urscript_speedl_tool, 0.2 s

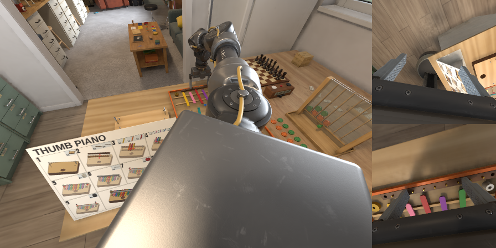R 89 575 777, 0 100 0, 96 0 27, 110. L -568 221 59, 0 100 0, 41 0 91, 110. Head -66 52. Camera 1391, 0 79 62, 100 0 0

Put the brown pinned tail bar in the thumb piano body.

speedl(in_tool([-0.002, -0.003, 0.027, 0.00, 0.00, 0.00]), a=5) # right
rq_move(0) # right
speedl(in_tool([0.000, 0.000, 0.000, 0.00, 0.00, 0.00]), a=5) # left
rq_move(0) # left
set_head([0.00, 0.00])
